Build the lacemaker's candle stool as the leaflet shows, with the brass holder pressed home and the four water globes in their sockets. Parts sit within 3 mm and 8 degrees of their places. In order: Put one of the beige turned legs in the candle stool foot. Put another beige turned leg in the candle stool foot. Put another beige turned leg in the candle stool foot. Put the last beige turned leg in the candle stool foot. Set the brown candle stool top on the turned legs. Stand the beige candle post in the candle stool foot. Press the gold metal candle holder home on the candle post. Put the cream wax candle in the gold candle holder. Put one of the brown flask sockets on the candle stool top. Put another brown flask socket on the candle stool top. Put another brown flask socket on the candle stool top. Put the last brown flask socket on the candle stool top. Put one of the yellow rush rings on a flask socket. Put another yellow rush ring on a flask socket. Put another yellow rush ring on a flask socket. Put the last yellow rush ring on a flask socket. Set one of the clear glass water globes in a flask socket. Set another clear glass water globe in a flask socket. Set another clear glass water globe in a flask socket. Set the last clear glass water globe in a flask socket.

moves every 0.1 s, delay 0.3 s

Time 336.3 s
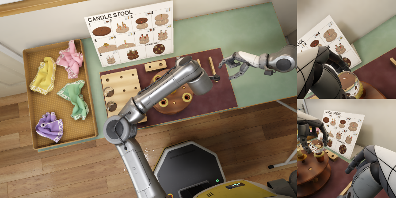C580 R591722322454582465439500579035t513516634i517586636m507547580r489543571e701683271 L541724323500600500531500405051t513485634i526418635m507416635r489453560e475684253

L500502498t497485498
L500501499t497485498
L499500499t497485498
Lt497485498
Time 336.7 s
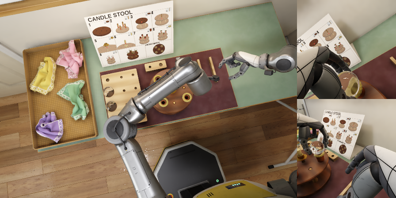C580 R591722322454582465439500579035t513516634i517586636m507547580r489543571e701683271 L540725323499600500531500405051t513485634i526418635m507416635r489453560e475685252

Lt497485498
Lt497485498
Lt497485498
L499500498t497485498
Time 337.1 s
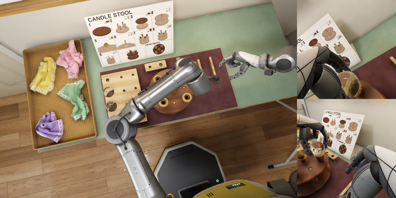C580 R591722322454582465439500579035t513516634i517586636m507547580r489543571e701683271 L540726323500600500531500405051t513485634i526418635m507417635r489453560e475685252

Lt497485498
L499501498t497485498
Lt497485498
Lt497485498
Lt497485498
Lt497485498
L500501499t497488499i500505500m500507499
Lt499496500i500502500m500502500
Lt500501500i500499500m500499500
hold
Li500499500m500499500
Lt500501500i500499500m500499500
Lt500503500i500497500m500497500
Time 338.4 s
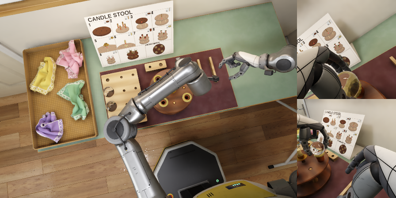C580 R591722322454582465439500579035t513516634i517586636m507547580r489543571e701683271 L541726323499600500531500405052t513486634i526418636m507416635r489453560e475685252

Lt499506500i500492500m500494500r500501503
Lt499507500i500490500m500491500r500501506
Lt499504500r500501506
Li499496500r500501505
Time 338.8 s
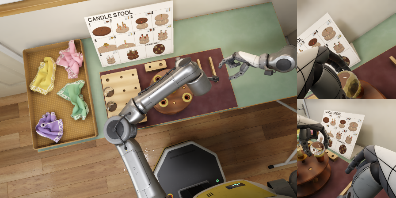C580 R591722322454582465439500579035t513516634i517586636m507547580r489543571e701683271 L541727323499600500531500405056t512487634i526416635m507414635r489453560e475686252

Lr500502504
Lr500502504
hold
Lr500500501
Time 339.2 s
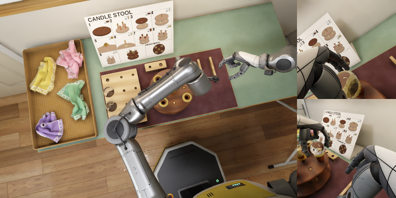C580 R591722322454582465439500579035t513516634i517586636m507547580r489543571e701683271 L541727323499600500531500405072t511493634i526406636m507405635r489455568e475686252

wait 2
L499497498
L499495498
L500490499
L500486499
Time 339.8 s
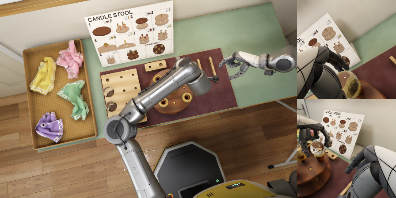C580 R591722322454582465439500579035t513516634i517586636m507547580r489543571e701683271 L541727323499600500531500405072t511493634i525405636m507405635r489457571e475686252

L499480499
L498476498
L493473497
L486472496e491489496
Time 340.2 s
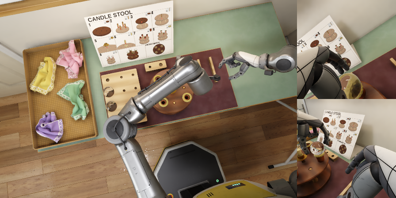C580 R591722322454582465439500579035t513516634i517586636m507547580r489543571e701683271 L541722323500600500531500405072t511493634i525405636m507405635r489457571e475683253

L474480492
L464490489
L459497489500499500500
L459498489500497500500e472503480
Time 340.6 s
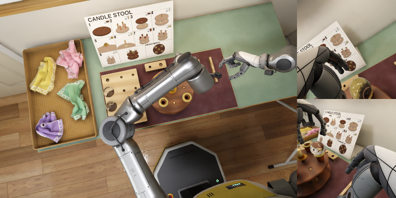C580 R591722322454582465439500579035t513516634i517586636m507547580r489543571e701683271 L537711322500600500531500405072t511493634i525405636m507405635r489457571e473678252

L458499489499494500500
L458499489499491500500
L458499490500489500500
L458502490500488500500
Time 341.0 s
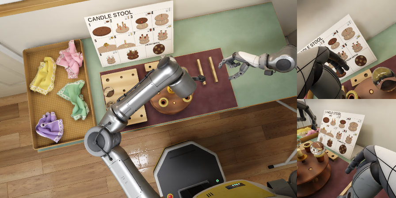C580 R591722322454582465439500579035t513516634i517586636m507547580r489543571e701683271 L522710318500600501533501406072t511493634i525405636m507405635r489457571e461677244

L457504491500486500500e484504483
R499499499 L457505492500484500500
L457507492500483500500
L458507493500483501500
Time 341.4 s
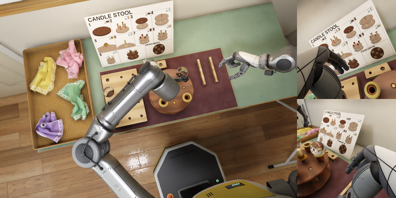C580 R591722322454582465439500579035t513516634i517586636m507547580r489543571e701683271 L503711313500600500549500413072t511493634i525405636m507405635r489457571e451677235

L458508493500483501500
L458509493500483500500
L458508493500482500500e492506489
Re498499502 L458508494500483501500
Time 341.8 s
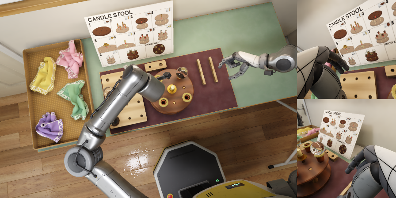C580 R591722322454582465439500579035t513516634i517586636m507547580r489543571e701683271 L485714310500600500569500427072t511493634i525405636m507405635r489457571e445677228

L458508495500484501500
L459508495500485500500
L460510493500486500500e494494491
L463510494500488501500
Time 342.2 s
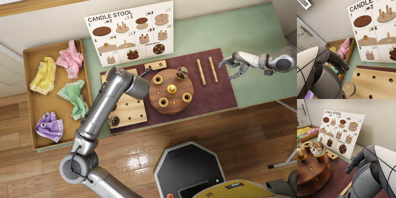C580 R591722322454582465439500579035t513516634i517586636m507547580r489543571e701683271 L467718308500600501584500446072t511493634i525405636m507405635r489457571e441679222

L471517495500490501500
L481527496500491500500
L491531498501494500500
L498531499501497501500
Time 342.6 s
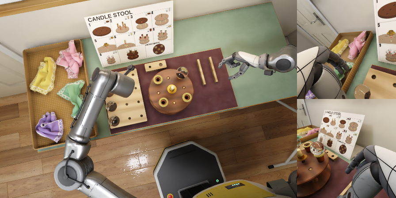C580 R591722322454582465439500579035t513516634i517586636m507547580r489543571e701683271 L451722306500600500593500464072t511493634i525405636m507405635r489457571e438677218

L501529498500499501500
L501526498
L501523499
L500522499
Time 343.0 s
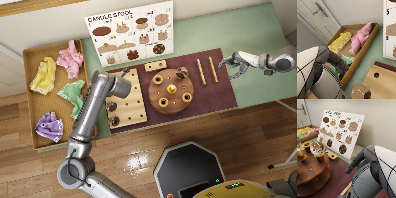C580 R591722322454582465439500579035t513516634i517586636m507547580r489543571e701683271 L448736305500600500596500471072t511493634i525405636m507405635r489457571e438682217

L500520499
L500517499
L500513499
L500512498
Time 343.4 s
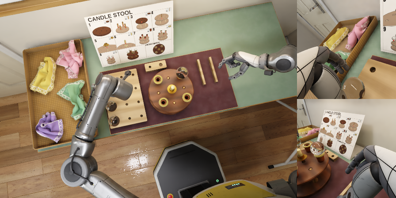C580 R591722322454582465439500579035t513516634i517586636m507547580r489543571e701683271 L448746305499600500596500471072t511493634i525405636m507405635r489457571e439687217

L500509498
L500507499
L500504500
L500503499
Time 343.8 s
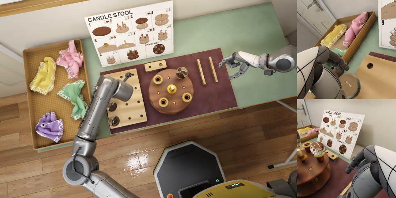C580 R591722322454582465439500579035t513516634i517586636m507547580r489543571e701683271 L448752305500600500596500471072t511493634i525405636m507405635r489457571e439690217

hold
hold
L500499499
hold
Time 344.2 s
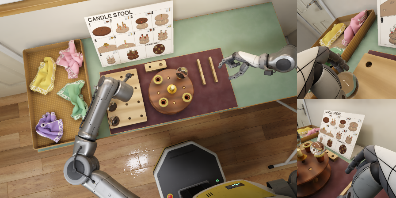C580 R591722322454582465439500579035t513516634i517586636m507547580r489543571e701683271 L448754305499600500596501471072t511493634i525405636m507405635r489457571e439691217

Lt500499500i500501500m500502500
L499499498t501496500i500504500m500505500
hold
L499499498t501496500i500504500m500505500
Lt501496500i500505500m500505500
Lt501496500m500505500
Lt501496500i500505500m500505500
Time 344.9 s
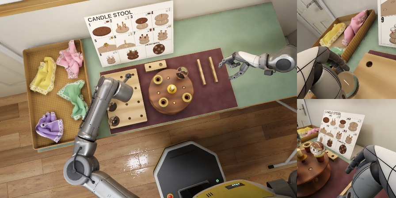C580 R591722322454582465439500579035t513516634i517586636m507547580r489543571e701683271 L447754305499600500596501471065t512490634i525409636m507409635r489457571e439691217

Lt501496500i500505500m500505500
Lt500501500i500505500m499500500
Li500505500
Lt500497500i500501500m500502500
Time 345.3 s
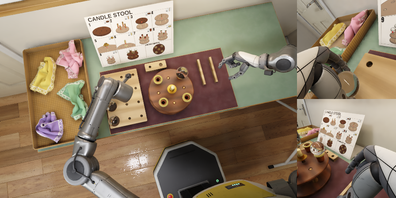C580 R591722322454582465439500579035t513516634i517586636m507547580r489543571e701683271 L447754305499600500596501471055t513486634i525415636m507415635r489457571e439691217

Lt501490499i500502499m500505499r500500499
Lt501484498i500505499m500507498r500500497
Lt501484498i500507499m500507498r500500497
Lt501485498i499508499m500509498r500500497
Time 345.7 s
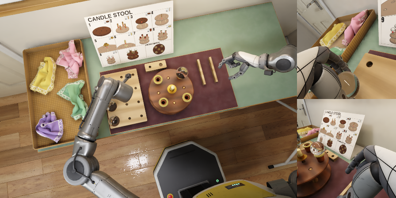C580 R591722322454582465439500579035t513516634i517586636m507547580r489543571e701683271 L447754305499600500596501471053t512487634i525418636m507416636r489457571e439691217

Lt501485498r500500497
Lt501485498r500500497
Lt501485498r500500497
Lt501485498r500499497
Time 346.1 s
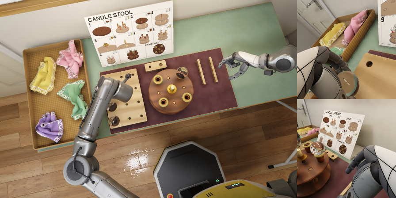C580 R591722322454582465439500579035t513516634i517586636m507547580r489543571e701683271 L447754305499600500596501471051t513485634i526418635m507417635r489457568e439691216

Lt501485498r500499497
L500498499t501485498
L500496499t501485498r500499498
L500494498t501485498
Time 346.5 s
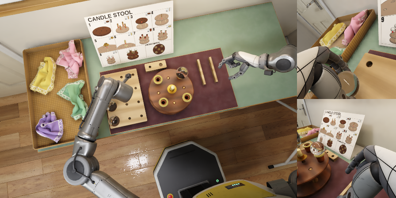C580 R591722322454582465439500579035t513516634i517586636m507547580r489543571e701683271 L447754305499600500596501471051t513485634i526418635m507417635r489456563e439691216

L500493498t501485498r500498499e501502501
L500492499t501485498
L500490499t501485498
L500487499t501485498
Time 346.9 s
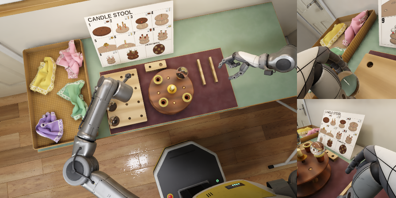C580 R591722322454582465439500579035t513516634i517586636m507547580r489543571e701683271 L447753305499600500596501471051t513485634i526418635m507417635r489455561e439691216

L500486499t501485498
L500486499t501485498
L500486499t501485498
L500488499t501485498
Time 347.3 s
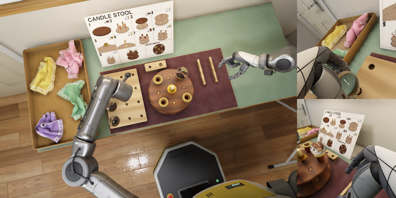C580 R591722322454582465439500579035t513516634i517586636m507547580r489543571e701683271 L447749305499600500596501471051t513485634i526418635m507417635r489453560e439690216

L500489499t501485498
L500491499t501485498
L500492499t501485498
L501494499t501485498
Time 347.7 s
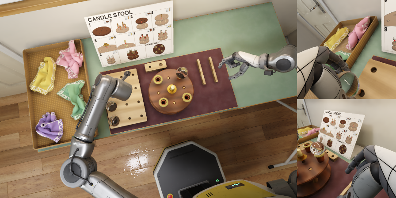C580 R591722322454582465439500579035t513516634i517586636m507547580r489543571e701683271 L447744305499600500596501471051t513485634i526418635m507417635r489453560e438687216

L500496499t501485498
L500498499t501485498
Lt501485498
Lt501485498
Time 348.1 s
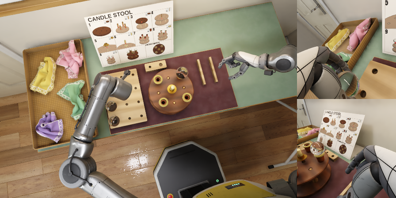C580 R591722322454582465439500579035t513516634i517586636m507547580r489543571e701683271 L447741305499600500596501471051t513485634i526418635m507417635r489453560e438686216

Lt501485498
Lt501485498
L501497499t501485498
L501495499t501485498
L501492498t501485498
L502489498t501485498
L503485498t501485498
L503482498500501500500t501485498
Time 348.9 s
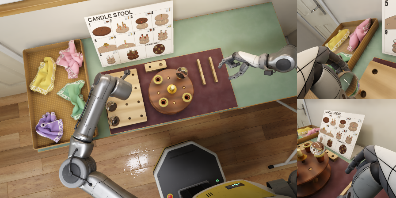C580 R591722322454582465439500579035t513516634i517586636m507547580r489543571e701683271 L448741305499600500596501471051t513485634i526418635m507417635r489453560e438685216

L504478497500503500500t501485498
L504475497500505500500t501485498
L505472497500506500500t501485498
L507469496500507500500t501485498
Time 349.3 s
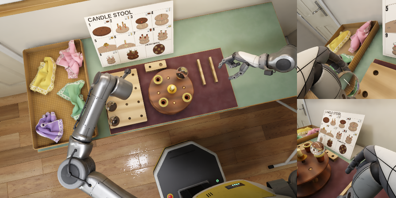C580 R591722322454582465439500579035t513516634i517586636m507547580r489543571e701683271 L449736304499600500595501470051t513485634i526418635m507417635r489453560e438683216

L510466495500508500500t501485498
L515466494500509499500t501485498e499489499
L523471492500510499500t501485498
L530478490500511500500t501485498
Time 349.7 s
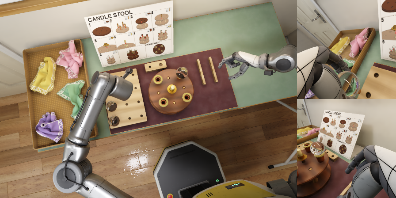C580 R591722322454582465439500579035t513516634i517586636m507547580r489543571e701683271 L451725304499600501593501462051t513485634i526418635m507417635r489453560e436677215

L536486489499511500500t501485498
L540493488499512500500t501485498
L541497488500512499500t501485498
L541499488500512499500t501485498
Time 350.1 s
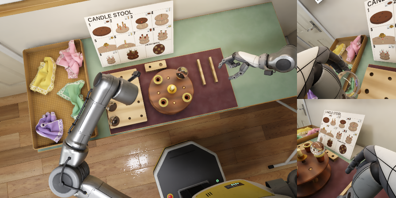C580 R591722322454582465439500579035t513516634i517586636m507547580r489543571e701683271 L460713301499600501586501449051t513485634i526418635m507417635r489453560e436672214

L541499487499513499500t501485498
L541499487499513500500t501485498
L541498487500513500500t501485498e508505514
L541498487500513499500t501485498e508499513
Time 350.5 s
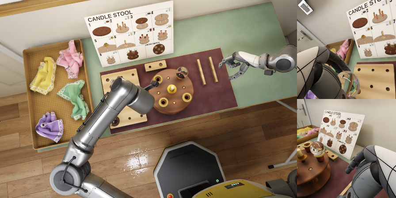C580 R591722322454582465439500579035t513516634i517586636m507547580r489543571e701683271 L474711297500600501578501437051t513485634i526418635m507417635r489453560e437672216

L541499487500513499500t501485498e509490513
L541499487500512500500t501485498
L541499489499512500500t501485498
L541498492499511499500t501485498
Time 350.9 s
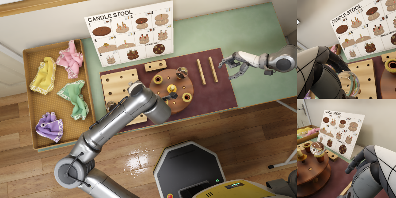C580 R591722322454582465439500579035t513516634i517586636m507547580r489543571e701683271 L494711292500600501563501422051t513485634i526418635m507417635r489453560e440672221

L542499495500511499500t501485498
L541499499500510499500t501485498e521490523
L539499503500509499500t501485498
L538499506500507499500t501485498
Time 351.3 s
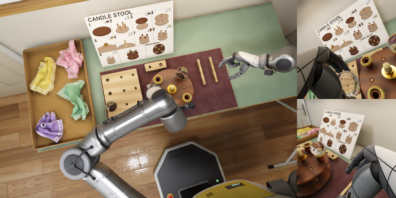C580 R591722322454582465439500579035t513516634i517586636m507547580r489543571e701683271 L511711288499600500548501412051t513485634i526418635m507417635r489453560e446669229

L534500507500506500500t501485498
L531500507500505500500t501485498
L527499506500504499500t501485498
L524499505t501485498
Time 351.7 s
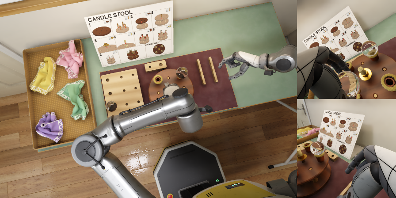C580 R591722322454582465439500579035t513516634i517586636m507547580r489543571e701683271 L528711290500600500537500407051t513485634i526418635m507417635r489453560e455667239

L520501504t501485498
L517502503t501485498
L513503502501500500500t501485498
L509504501t501485498
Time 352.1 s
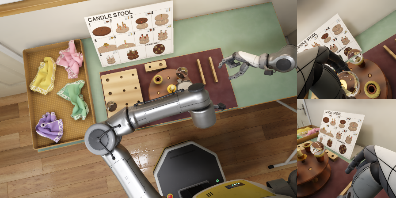C580 R591722322454582465439500579035t513516634i517586636m507547580r489543571e701683271 L540712293500600500531500405051t513485634i526418635m507417635r489453560e465666247

L504504500t501485498
L501503499t501485498
Lt501485498
Lt501485498
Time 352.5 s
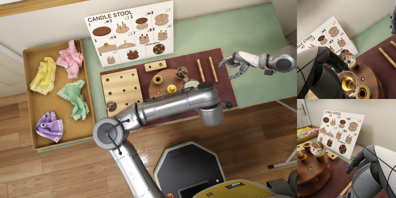C580 R591722322454582465439500579035t513516634i517586636m507547580r489543571e701683271 L547713295500600500531500405051t513485634i526418635m507417635r489453560e470667251

Lt501485498
Lt501485498
Lt501485498
L499501498t501485498
L498503497t501485498
L498504497t501485498
L498504497t501485498
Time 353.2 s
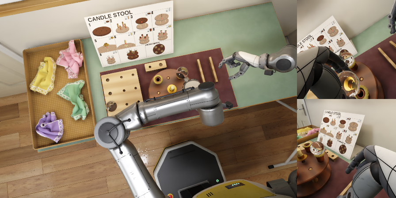C580 R591722322454582465439500579035t513516634i517586636m507547580r489543571e701683271 L547714295500600500531500405051t513485634i526418635m507417635r489453560e470668251

L499504497t501485498
L499503498t501485498
L500503499t501485498
L499503499t501485498
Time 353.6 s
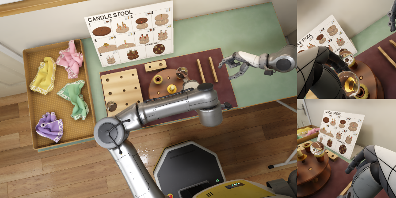C580 R591722322454582465439500579035t513516634i517586636m507547580r489543571e701683271 L547716294500600500531500405051t513485634i526418635m507417635r489453560e470669251

L499503498t501485498
L499502498t501485498
Lt501485498
Lt501485498
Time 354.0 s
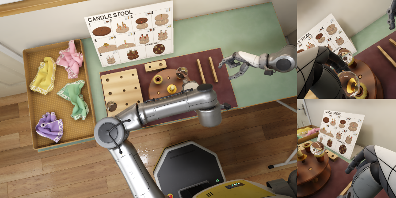C580 R591722322454582465439500579035t513516634i517586636m507547580r489543571e701683271 L547718294500600500531500405051t513485634i526418635m507417635r489453560e470670251

Lt501485498
Lt501485498
L499499499t501485498
L499501499t501485498
L499502499t501485498
L500503499t501485498
L500503499t501485498
